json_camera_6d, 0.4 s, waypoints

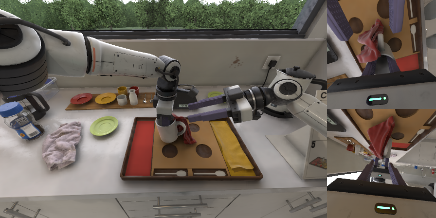R 100 11 454, -90 22 37, -16 62 -76, 56. L 13 86 528, 1 78 63, -16 62 -77, 36. Base. Head -3 39. Camera 466, 0 -78 -63
{"right": {"position": [0.100, 0.011, 0.454], "rotation": [0.399, 0.749, 0.528, -0.162, 0.625, -0.764], "gripper": 0.056}, "left": {"position": [0.013, 0.086, 0.528], "rotation": [0.987, 0.093, -0.129, -0.159, 0.620, -0.768], "gripper": 0.036}, "base": [0.000, 0.000, 0.000], "head": [-0.053, 0.680]}

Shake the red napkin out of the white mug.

{"right": {"position": [0.107, 0.012, 0.453], "rotation": [0.400, 0.749, 0.529, -0.158, 0.625, -0.765], "gripper": 0.056}, "left": {"position": [0.012, 0.086, 0.527], "rotation": [0.987, 0.093, -0.130, -0.159, 0.621, -0.768], "gripper": 0.070}, "base": [0.000, 0.000, 0.000], "head": [-0.054, 0.680]}
